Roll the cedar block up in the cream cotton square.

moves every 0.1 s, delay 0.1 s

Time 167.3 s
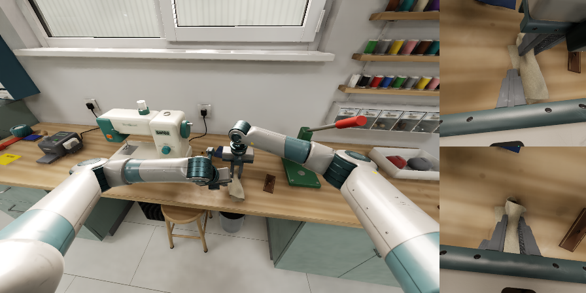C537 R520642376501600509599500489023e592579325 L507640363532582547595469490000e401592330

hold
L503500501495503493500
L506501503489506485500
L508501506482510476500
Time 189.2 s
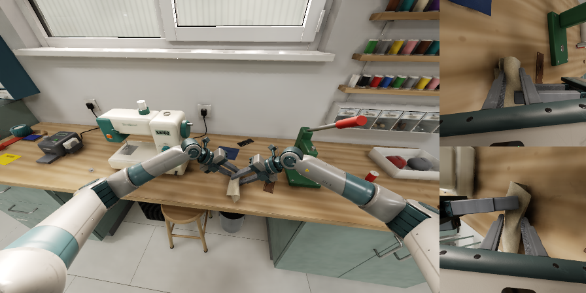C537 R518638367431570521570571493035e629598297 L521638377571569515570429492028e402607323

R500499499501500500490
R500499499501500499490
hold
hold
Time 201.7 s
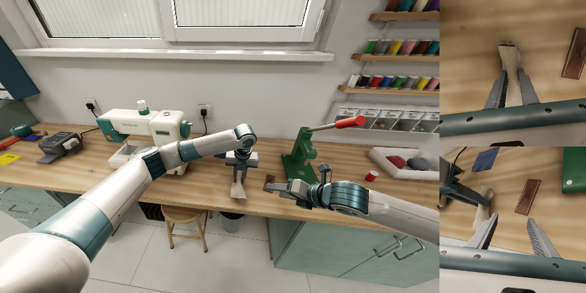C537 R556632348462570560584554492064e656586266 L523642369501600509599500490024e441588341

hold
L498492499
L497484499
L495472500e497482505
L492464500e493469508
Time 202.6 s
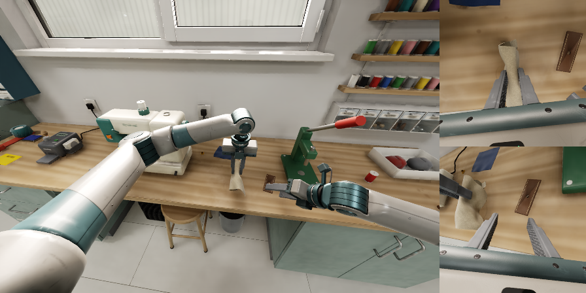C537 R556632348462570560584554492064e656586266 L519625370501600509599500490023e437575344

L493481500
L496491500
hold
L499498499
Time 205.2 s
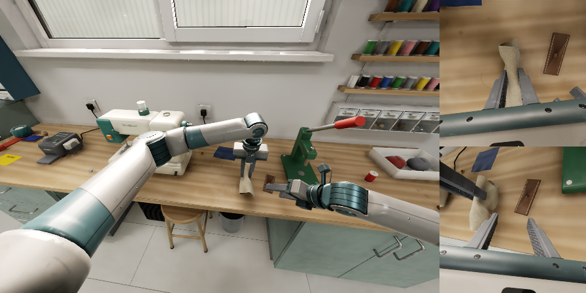C537 R556632348462570560584554492064e655586266 L530632368500600509599501490023e447575344

L470517502
L480515501e483506499
L493513500e495505499
L506510498
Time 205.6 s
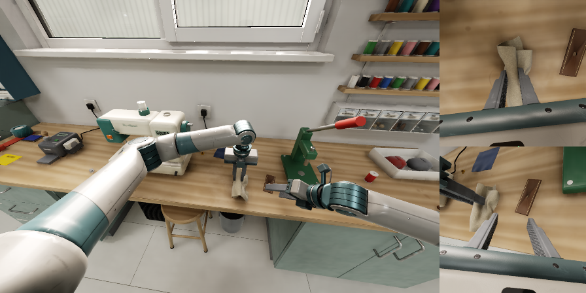C537 R556632348462570560584553492064e656586266 L521639369501600509599500490023e438579343

L512507498
L510504498
L505502499500500499530
hold
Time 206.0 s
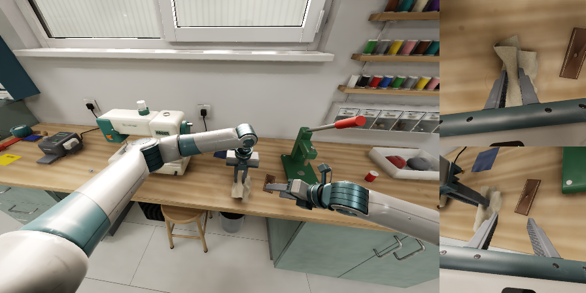C537 R556632348462570560584554492064e656586266 L524642369500600509599500490023e441580343

hold
L499499499500500500500
L499498498500500500504
L499495493
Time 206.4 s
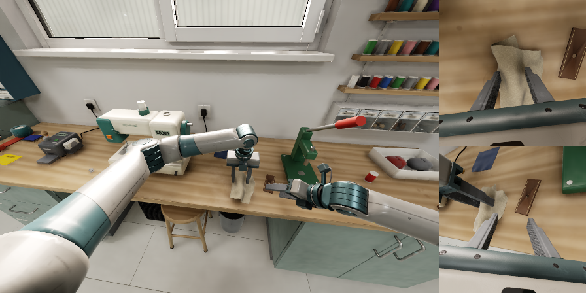C537 R556632348462570560584553492064e656586266 L524642369501600509599500490053e441581343

L498491488
L497493482
L496497480
L497502483
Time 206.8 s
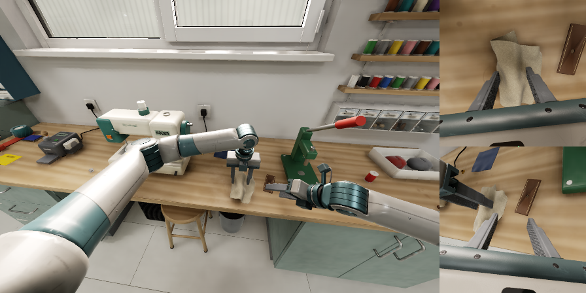C537 R556632348462570560584554492064e656586266 L524640366501600509599500490057e440580343

L498503490
hold
L499501498
L499500499500500500482
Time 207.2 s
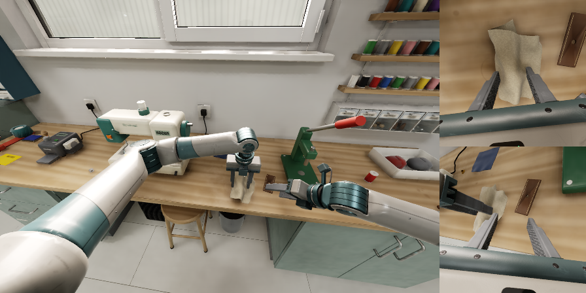C537 R556632348462570560584554492064e656586266 L524641362501600509599500490057e439582342

hold
hold
hold
L499499499500500500479
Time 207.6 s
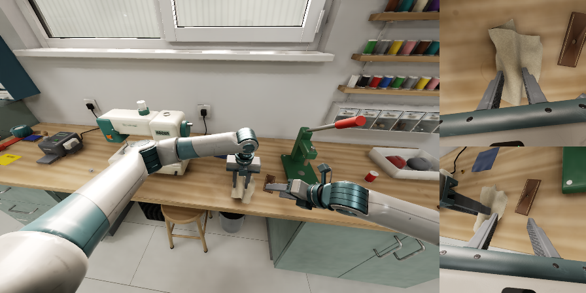C537 R556632348462570560584554492064e656586266 L524641361501600509599500490039e439582342

hold
hold
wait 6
L499494499
L499487499
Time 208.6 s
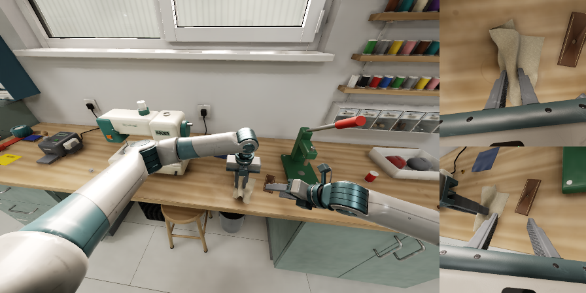C537 R556632348462570560584554492064e656586266 L524641361501600509599500490022e439582342

L496477499
L492469500
L489463500
L486460500e490477504
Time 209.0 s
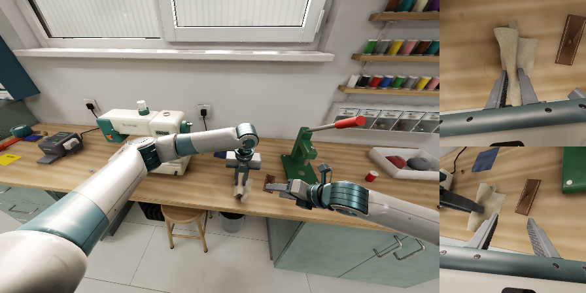C537 R556632348462570560584554492064e656586266 L523635361501600509599500490022e438579343

L485460501e488472504
L485463501e486464504
L487471500e488468503
L491480499
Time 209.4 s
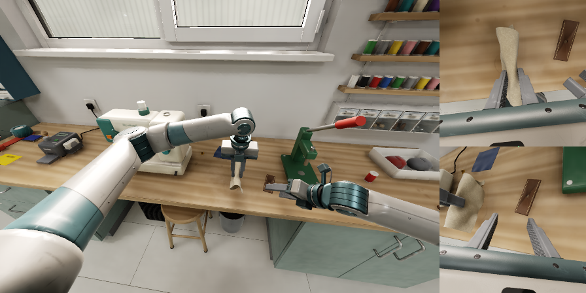C537 R556632348462570560584554492064e656586266 L518622362501600509599500490022e434569344

L495489499
hold
hold
hold
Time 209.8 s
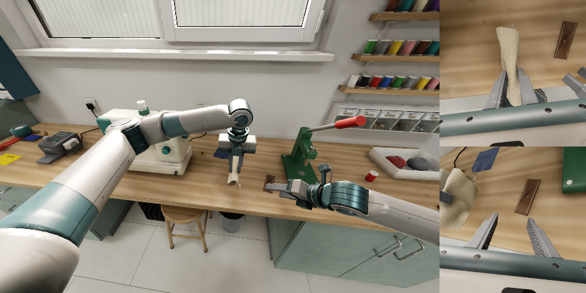C537 R556632348462570560584554492064e656586266 L516617362501600509599500490022e432563345

hold
hold
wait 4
L508507498
L517515497
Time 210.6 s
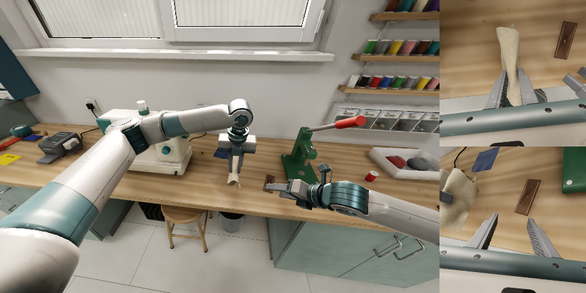C537 R556632348462570560584554492064e656586266 L516617362501600509599500490022e432563345

L527524495
L531529495
L528531496
L520532497
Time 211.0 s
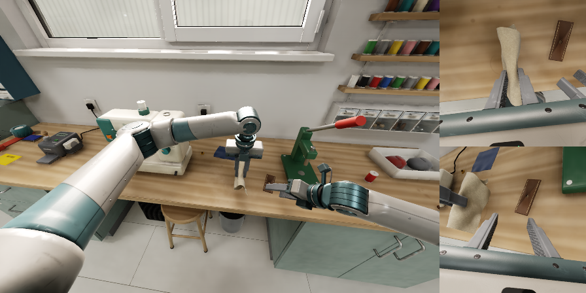C537 R556632348462570560584553492064e656586266 L524624361501600508599500490022e440567345

L504528499
L489524500
L480519502
L477516502
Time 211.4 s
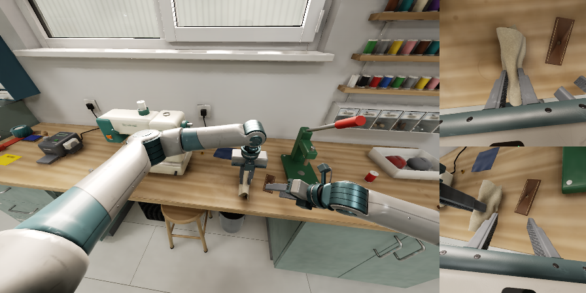C537 R556632348462570560584554492064e655586266 L527635361501600509599500490022e441575344

L483513501
L490509500
L498507499e500501500
L501504499500500500523
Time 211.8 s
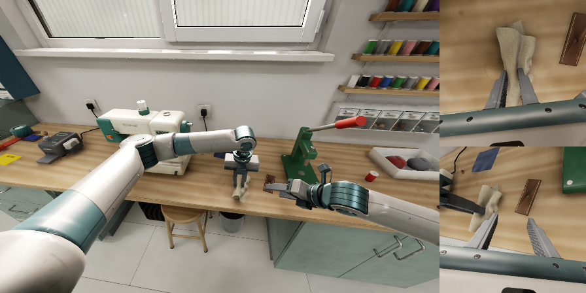C537 R556632348462570560584553492064e656586266 L522640361501600509599500490022e437577343

L502502499
hold
hold
L499497500
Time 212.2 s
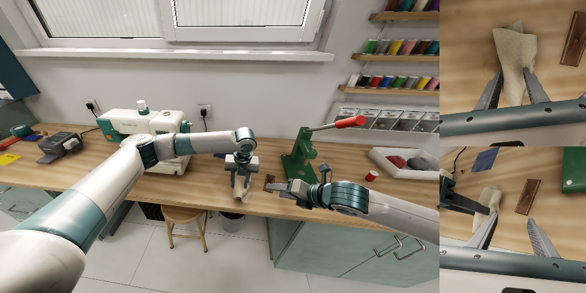C537 R556632348462570560584554492064e656586266 L522641361501600509599500490045e437577343

L500489501
L503480503500500500496
L511480505498500500500
L520486508495500501497
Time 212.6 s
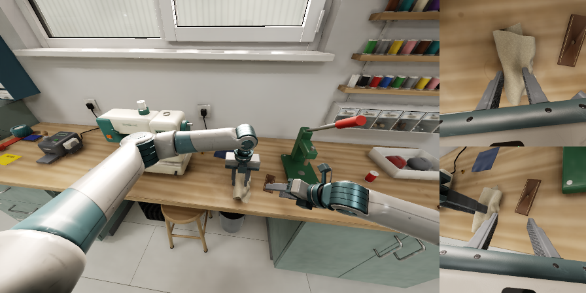C537 R556631348462570560584554492064e656586266 L523637362501600508599500490041e438575344

L524498508493500501500
L524506507494500501500
L515507504496500500500
hold
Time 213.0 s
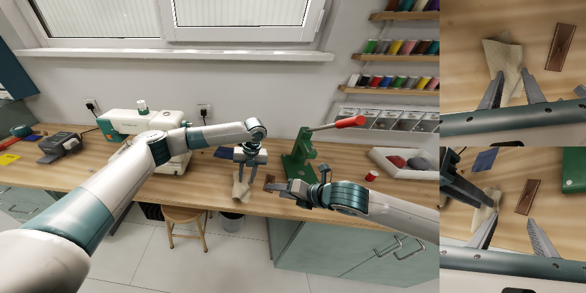C537 R556632348462570560584554491064e656586266 L531637365500600501599500490038e447574344

hold
L499499499
hold
L500499497500500500503
L500498487
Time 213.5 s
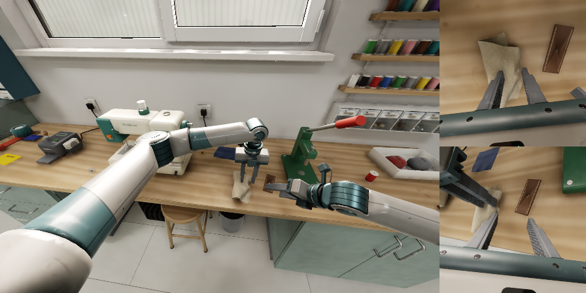C537 R556631348462570560584554492064e656586266 L532637365500600500599500490038e450574344

L500498476
L500502468
L499508469500500500503
L499515478500500501496
